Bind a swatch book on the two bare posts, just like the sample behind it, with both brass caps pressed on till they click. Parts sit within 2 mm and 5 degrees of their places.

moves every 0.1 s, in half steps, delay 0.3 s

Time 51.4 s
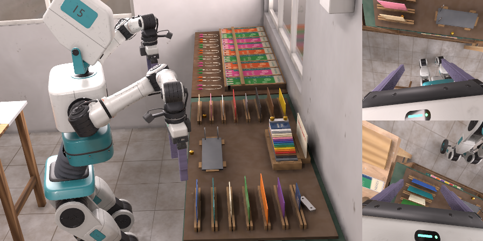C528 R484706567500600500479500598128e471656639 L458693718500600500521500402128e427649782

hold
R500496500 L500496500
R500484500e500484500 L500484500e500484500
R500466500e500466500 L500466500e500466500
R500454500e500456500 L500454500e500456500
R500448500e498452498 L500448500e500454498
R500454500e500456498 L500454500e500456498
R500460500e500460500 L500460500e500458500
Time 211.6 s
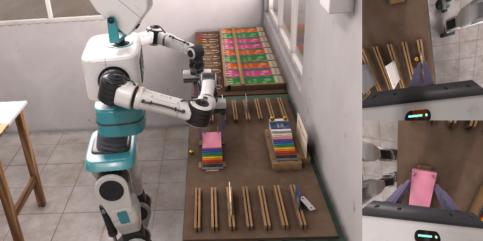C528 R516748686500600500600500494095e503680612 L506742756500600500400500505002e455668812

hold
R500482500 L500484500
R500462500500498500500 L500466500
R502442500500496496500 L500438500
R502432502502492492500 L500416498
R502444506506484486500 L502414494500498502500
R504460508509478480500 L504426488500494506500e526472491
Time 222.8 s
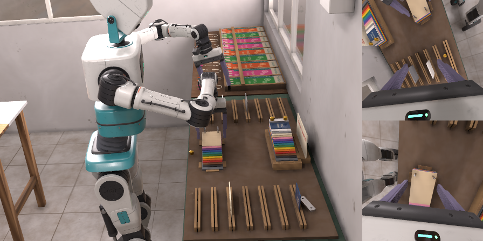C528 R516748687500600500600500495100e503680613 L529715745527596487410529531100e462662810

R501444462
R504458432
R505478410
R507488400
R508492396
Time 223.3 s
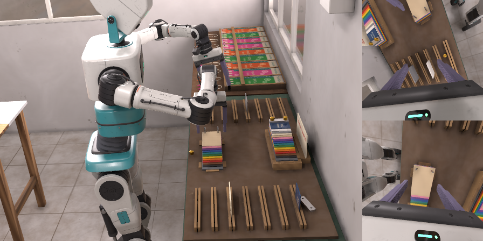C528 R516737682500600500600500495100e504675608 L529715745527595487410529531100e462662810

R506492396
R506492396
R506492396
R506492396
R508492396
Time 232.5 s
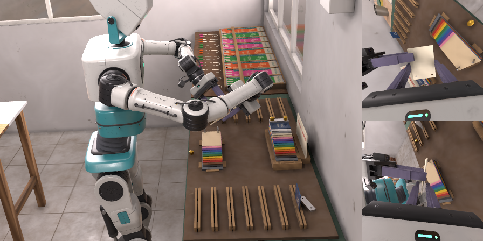C528 R526712665448571548552570452022e500671591 L531716674552571452448571548079e489677781

R510484488
R521470477 L498500500500500502500
R523468471500496496500 L496506502502494506500
R517474469498492492500 L494514504506490512500
R505490466497486484500 L490520506509484518500
R493504462497480478500 L486524508511478522500
R487512460497476476500 L484528507511478526500
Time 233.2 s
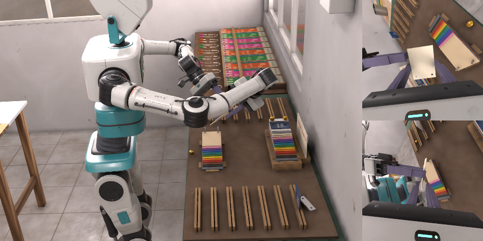C528 R530707661448572547554570453022e501668592 L530717674552572453446569547079e489677780

R489512460497476474500 L484528509511478526500
R489512460495476474500 L482528509511476526500
R489510460495476474500 L480528507513476526500
R489510460495474474500 L482528507513476526500
R489510460497474474500 L482526507511478524500
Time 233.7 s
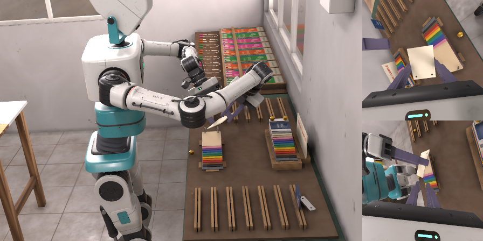C528 R529707651457583536575555463022e498665584 L526724676541586470424551540079e494677771

R489510462497476474500 L480526509511478524500
R489510462495476474500 L480526507511476526500
R491510462495476474500 L480524505511476526500
R491510462497476474500 L482524507511478524500
R491508462497476474500 L484520505509482520500
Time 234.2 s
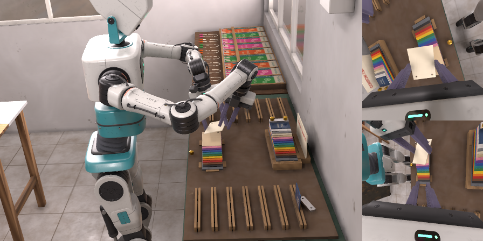C528 R526710640473593524593532482022e491664574 L521732679523597487407525525079e497678761

R489508462497476474540 L486516504507486516500
R491508462497476474540 L492510502504490510500
R491508462495474474540 L496506502502496506500
R491506464495476476540 L498502502502498502500
R491506466497476476540
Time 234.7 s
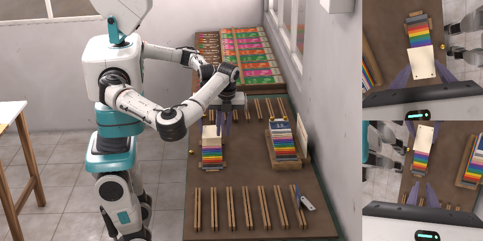C528 R524713629494598517600505504022e480664562 L516738680502600499400502507079e498680753

R493506470497480478538
R495504476497486484500
R496502488498492492500
R498502496
R500500498500500500500
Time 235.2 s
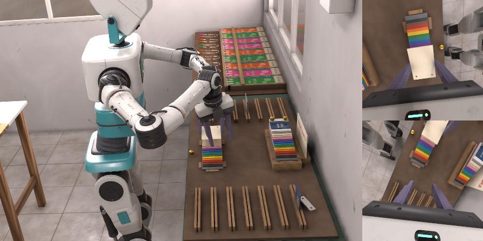C528 R522715619515598514595482527062e465663552 L516738680500600500400500505079e498680752

hold
hold
L500500508
L501502518
L501504524e497496526
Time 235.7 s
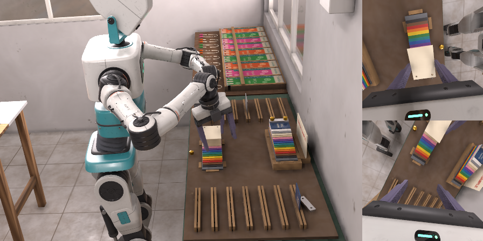C528 R521715617518597514593478531100e462663551 L516738680500600500400500505079e498680752

L501504526
L501504520
L500508508
L500510502
L500512500
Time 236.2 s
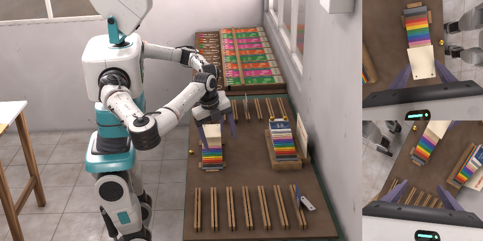C528 R521715617518597514593478530100e462663551 L516739686500600500400500505079e497680757

L500510500
L500508500
hold
hold
hold
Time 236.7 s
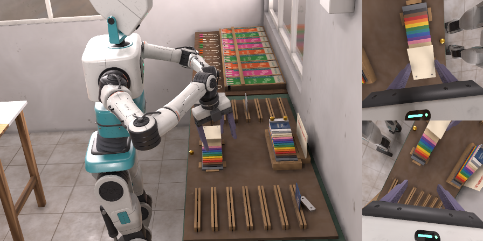C528 R521715617518597514593478530100e462663551 L516742686500600500400500505079e497681758

L498514500
L498526500
L500524500
L500514500500500500521
L500506500
hold
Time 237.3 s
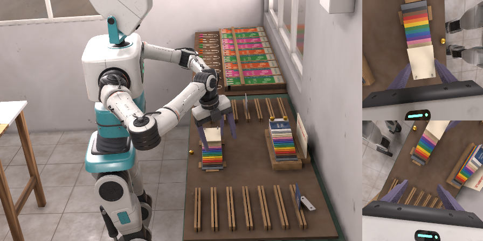C528 R521715617518597514593478530100e462663551 L516745686500600500400500505079e496683758

hold
hold
hold
hold
hold
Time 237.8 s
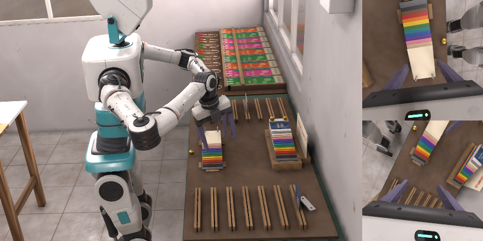C528 R521715617518597514593478530100e462663551 L516747686500600500400500505100e496684758

L500482502
L502462504
L513448516
L527446535
L542458557
L553478576
L559486582
